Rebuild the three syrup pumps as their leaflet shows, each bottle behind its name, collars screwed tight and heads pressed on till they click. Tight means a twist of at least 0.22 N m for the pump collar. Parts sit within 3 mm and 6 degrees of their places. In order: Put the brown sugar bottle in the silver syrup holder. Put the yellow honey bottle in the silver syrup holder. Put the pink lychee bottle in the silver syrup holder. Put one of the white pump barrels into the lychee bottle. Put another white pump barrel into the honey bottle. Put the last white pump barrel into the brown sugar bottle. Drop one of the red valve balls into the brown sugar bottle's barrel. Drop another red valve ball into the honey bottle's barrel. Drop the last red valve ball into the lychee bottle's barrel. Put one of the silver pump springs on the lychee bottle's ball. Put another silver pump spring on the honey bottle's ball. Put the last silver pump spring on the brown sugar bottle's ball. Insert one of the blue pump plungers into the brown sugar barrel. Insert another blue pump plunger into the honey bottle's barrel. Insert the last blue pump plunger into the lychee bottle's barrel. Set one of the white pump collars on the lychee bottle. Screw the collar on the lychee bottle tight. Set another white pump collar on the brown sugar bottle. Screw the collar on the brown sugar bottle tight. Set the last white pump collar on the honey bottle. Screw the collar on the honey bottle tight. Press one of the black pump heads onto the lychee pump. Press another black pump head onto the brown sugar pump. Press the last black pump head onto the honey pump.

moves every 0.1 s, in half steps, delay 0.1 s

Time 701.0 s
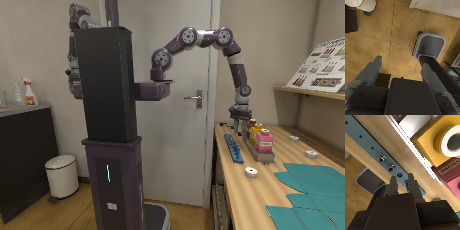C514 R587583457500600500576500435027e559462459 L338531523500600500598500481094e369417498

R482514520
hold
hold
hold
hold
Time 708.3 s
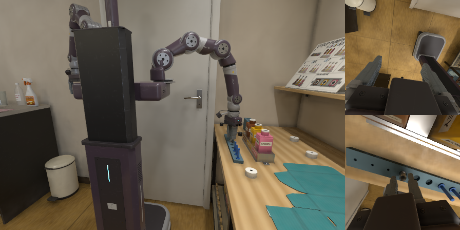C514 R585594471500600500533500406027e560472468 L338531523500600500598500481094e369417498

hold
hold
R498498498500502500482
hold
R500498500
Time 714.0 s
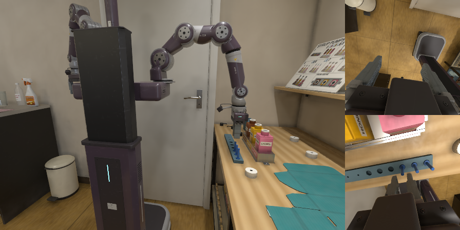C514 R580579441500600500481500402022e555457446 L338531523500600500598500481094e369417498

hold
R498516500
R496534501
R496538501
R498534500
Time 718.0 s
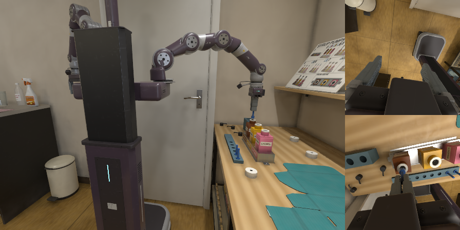C514 R618555480500600500481500402008e561460471 L338531523500600500598500481094e369417498

R500522498
R498518498
R498510498
hold
hold
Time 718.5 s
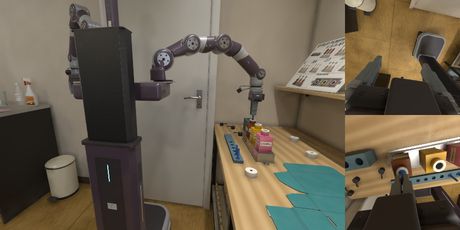C514 R618560480500600500481500402008e562463471 L338531523500600500598500481094e369417498

hold
R498500500500500500514
hold
R500500498
hold
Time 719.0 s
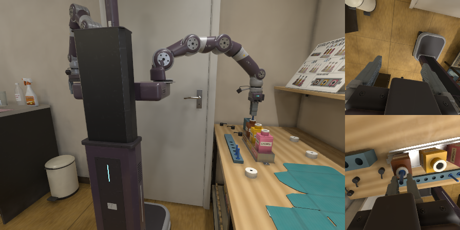C514 R618560480500600500481500402022e562463471 L338531524500600500598500481094e369417498

R498488498
R498470498
R497462495
R492466489
R475474474
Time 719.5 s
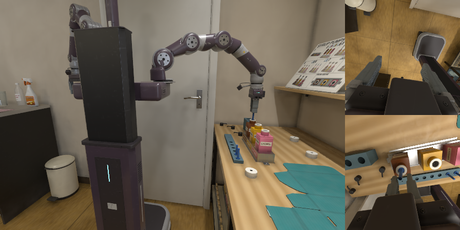C514 R617554478500600500481500402022e560458471 L338531524500600500598500481094e369417498

R454484452
R443500438
R440520432
R441538430
R446544431
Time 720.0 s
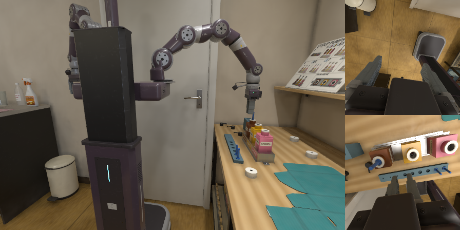C514 R603557462501600500481500402022e555449461 L338531523500600500598500481094e369417498

R448548435
R447554437
R447552437
R442550434
R444546436
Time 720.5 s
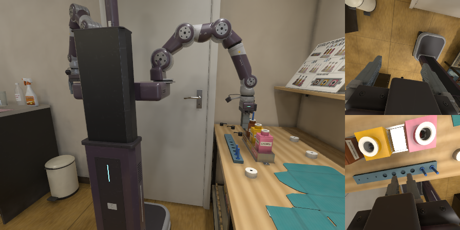C514 R589571444500600500481500402022e554453449 L338531523500600500598500481094e369417498

R447542437
R455534446
R468522463
R482510479
hold
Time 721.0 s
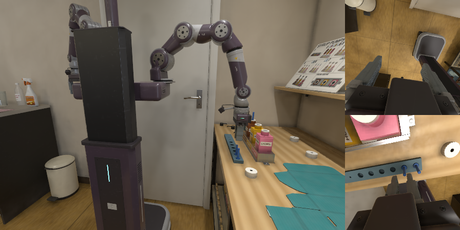C514 R578580431500600500481500402022e553458439 L338531523500600500598500481094e369417498

hold
hold
hold
R498516498
R498534498e515528493 Le502500500
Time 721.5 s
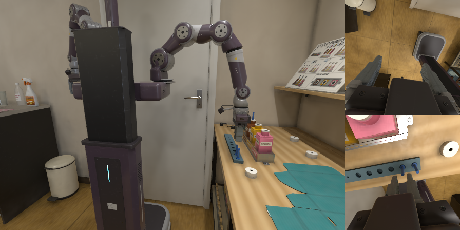C514 R578581431500600500481500402022e553459439 L338531523500600500598500481094e369417498

R498538500
R498536502
R498528502
R498516500
R498506500
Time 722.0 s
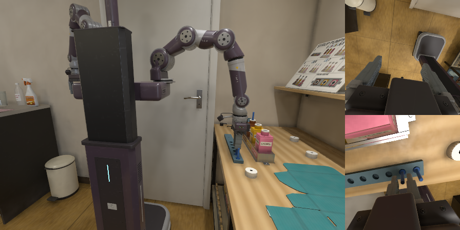C514 R578590431500600500481500402022e556467438 L338531523500600500598500481094e369417498

hold
hold
R500498500500500500478
hold
hold
hold
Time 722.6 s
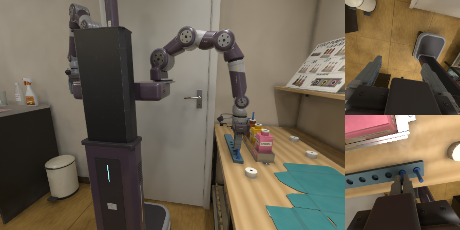C514 R578590431500600500481500402008e556467438 L338531523500600500598500481094e369417498

R498496502
R498484500
R500470500
R507466507
R519464513
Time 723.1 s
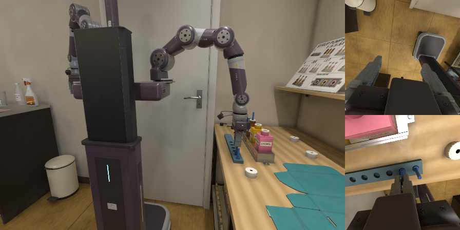C514 R579585432500600500481500402008e555462439 L338531523500600500598500481094e369417498

R533452520
R544438528
R550430535
R553426538
R554428538
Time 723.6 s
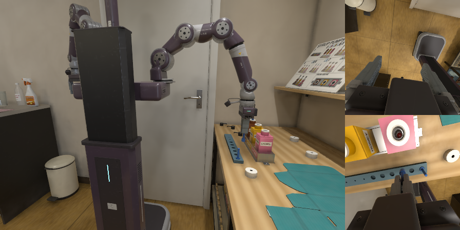C514 R591568440500600499481499402008e555452447 L338531523500600500598500481094e369417498

R554430538
R554432538
R553436540
R557456542
R559476541
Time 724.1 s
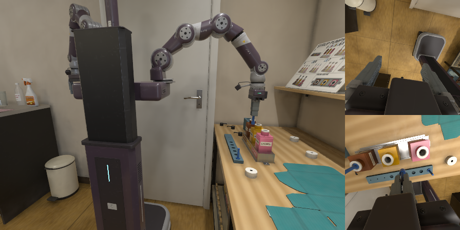C514 R607551451500600500481500402008e555447455 L338531523500600500598500481094e369417498

R547494531
R533504520
R516504509
hold
hold
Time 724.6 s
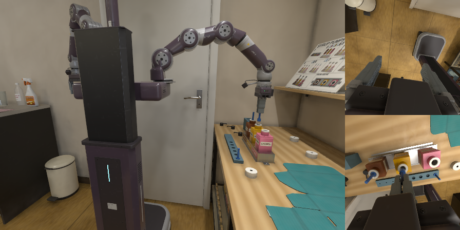C514 R615551456500600500481500402008e559453458 L338531523500600500598500481094e369417498

hold
R498512498
R498526498
R498530498
R498524498
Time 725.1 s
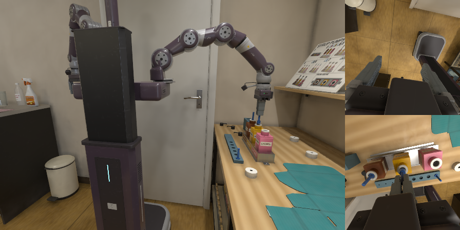C514 R614556455500600500481500402008e560456457 L338531523500600500598500481094e369417498

R496522499
R498518500
R498508500
hold
hold
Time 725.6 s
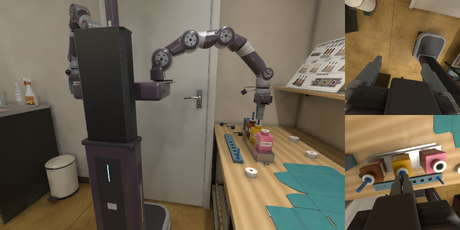C514 R614560455500600500481500402008e561458457 L338531523500600500598500481094e369417498

hold
R498498500500500500514
hold
hold
hold
R498490500
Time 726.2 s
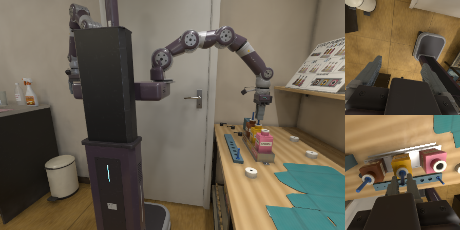C514 R614560455500600500481500402022e561458457 L338531523500600500598500481094e369417498

R498472500
R493462497
R486466493
R471478479
R453490460
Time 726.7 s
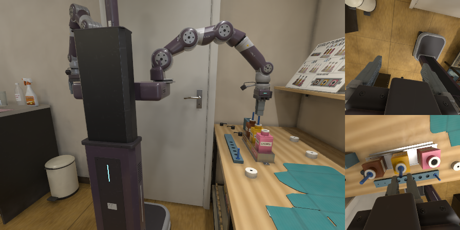C514 R611553453500600500481500402022e558451456 L338531523500600500598500481094e369417498

R439508451
R435532448
R437550447
R441558449
R441560449
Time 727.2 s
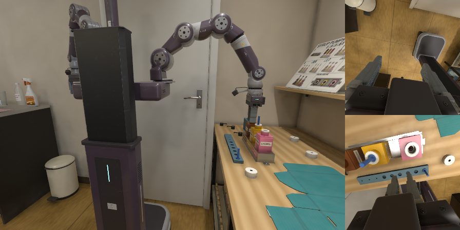C514 R594563439500600500481500402022e554449447 L338531523500600500598500481094e369417498

R436562445
R436558443
R440552443
R450540453
R467526470
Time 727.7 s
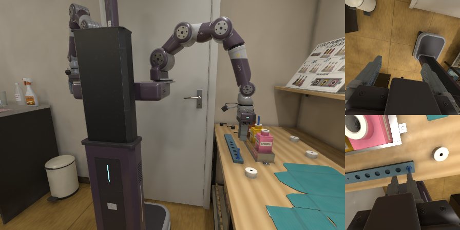C514 R578578424500600501481501402022e552457434 L338531523500600500598500481094e369417498

R480514484
hold
hold
hold
hold
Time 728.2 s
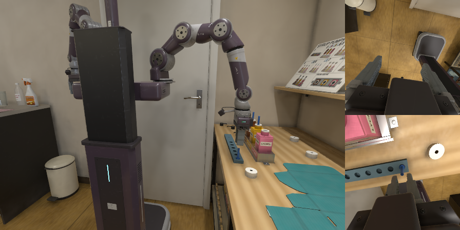C514 R576580421500600500481500402022e551458432 L338531523500600500598500481094e369417498

R500516500
R498532500
R498536500
R500534500
R500526502
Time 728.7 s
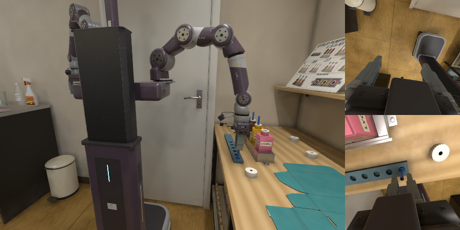C514 R576588421500600500481500402022e553465431 L338531523500600500598500481094e369417498

R500516502
hold
R498500502
R498500502500500500478
hold
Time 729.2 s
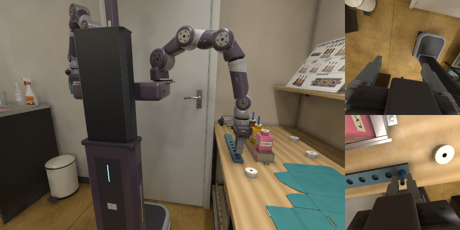C514 R576590421500600500481500402008e554468431 L338531523500600500598500481094e369417498

R500498500
hold
R498496500
R498482500
R500468502
R511458502
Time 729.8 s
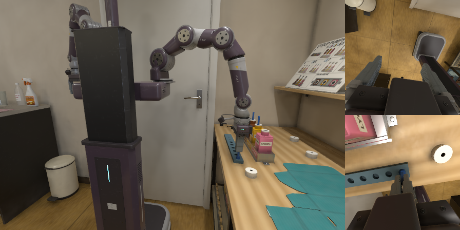C514 R576587421500600500481500402008e553464432 L338531523500600500598500481094e369417498

R521452504
R535438509
R545420511
R552412514
R555412518
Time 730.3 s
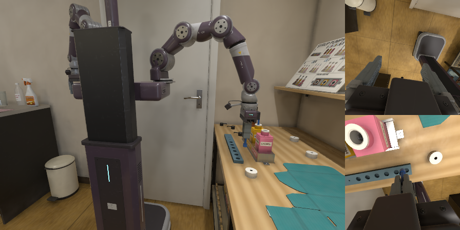C514 R586568424500600500481500402008e551452437 L338531523500600500598500481094e369417498

R557414521
R559420521
R569440521
R573464520
R560488515
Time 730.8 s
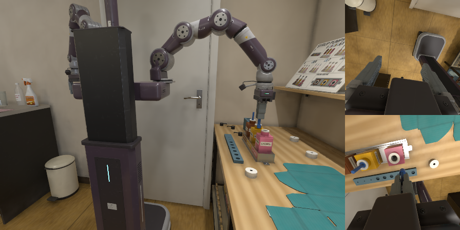C514 R604550429499600500481500402008e554448443 L338531523500600500598500481094e369417498

R541502510
R519504504
hold
R498496500
hold
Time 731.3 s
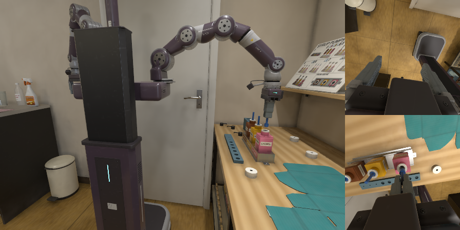C514 R610551430500600500481500402008e556452443 L338531523500600500598500481094e369417498

hold
hold
R498514500
R498528502
R498530502
R498524500
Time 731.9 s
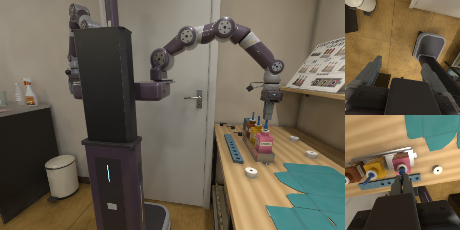C514 R610555431500600500481500402008e557455443 L338531523500600500598500481094e369417498

R498522500
R498518502
R498510502
hold
hold
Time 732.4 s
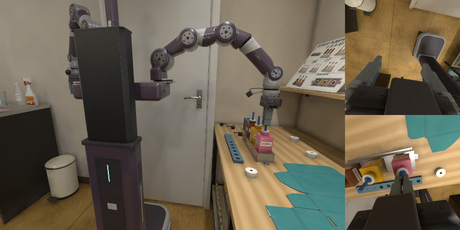C514 R610560431500600500481500402008e558458443 L338531523500600500598500481094e369417498

R498498500500500500515
hold
hold
hold
R498494500
R498480500
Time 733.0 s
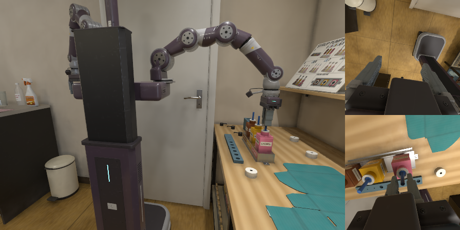C514 R610560431500600500481500402023e558458443 L338531523500600500598500481094e369417498

R496466501
R486472501500496500500
R473488497500490500500
R456506494500482500500
R443516491500474500500
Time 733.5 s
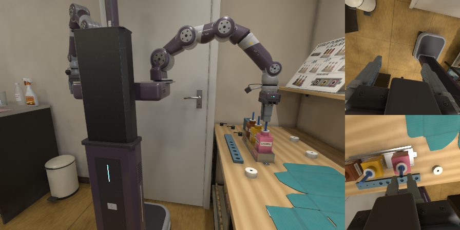C514 R606555430500600500487500401023e555451443 L338531523500600500598500481094e369417498

R438520486500470500500
R439522482500466500539
R445524480500464500500
R451524477500466500500
R458526474498466502500
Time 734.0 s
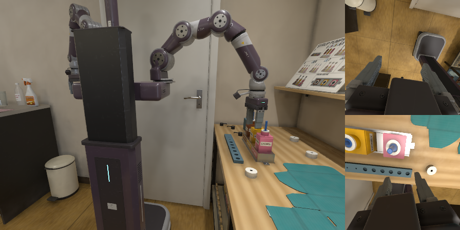C514 R590562425501600500518500402062e550448438 L338531523500600500598500481094e369417498

R463530469498466502500
R471530467500466500500
R479528465500466500500
R486528462498466500500
R490532459498466500500
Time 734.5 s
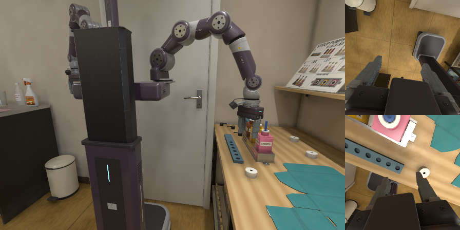C514 R582570416500600501549500413062e550454430 L338531523500600500598500481094e369417498

R496534458500466500500
R497536456500466498500
R497538454498466498500
R497538452498466500500
R493542453498468500500
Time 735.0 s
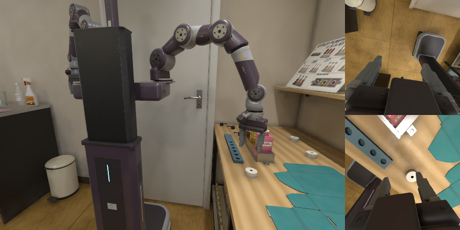C514 R581581403500600501575501434062e550466421 L338531523500600500598500481094e369417498

R489544455500472498500
R487536466500478498500
R487524478498486498500
R492510489
hold
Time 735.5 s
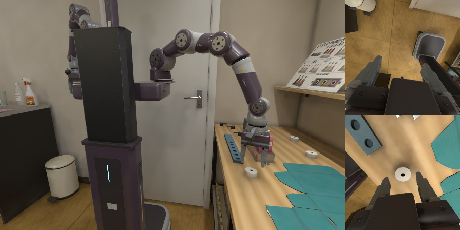C514 R578591393500600501588500452062e548475416 L338531523500600500598500481094e369417498

hold
R500498502500500500500
hold
hold
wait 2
R499498504
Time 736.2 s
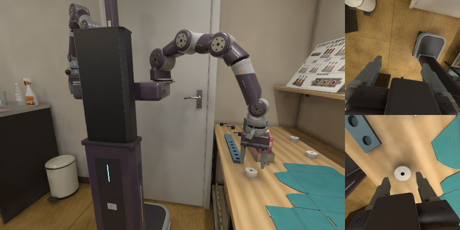C514 R578591393500600500588500452062e548475415 L338531523500600500598500481094e369417498

hold
R500498502
hold
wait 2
R500518502
R500536502
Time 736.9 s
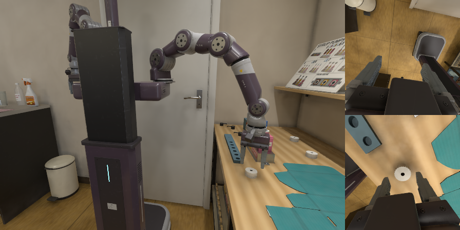C514 R579591393500600500588500452062e548477416 L338531523500600500598500481094e369417498

R500540500
R500538500
R498528502
R498516502
R500506500
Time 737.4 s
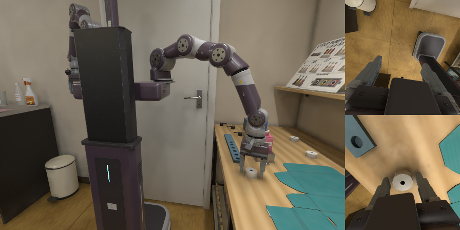C514 R579601394500600501588500452062e549485415 L338531523500600500598500481094e369417498

R498502502498500500468
R498500502
hold
hold
R498494502500498500500
